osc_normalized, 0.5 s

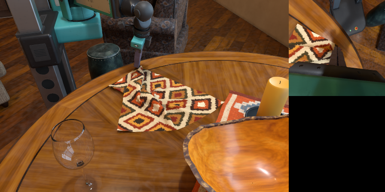R 289 -395 37, -13 22 -97, 45 88 14, 2. Camera 171 -1328 580, 12 78 -62, 98 -19 -5

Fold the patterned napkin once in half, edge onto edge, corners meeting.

[0.031, 0.035, -0.044, 0.000, 0.000, 0.013, 0.95]
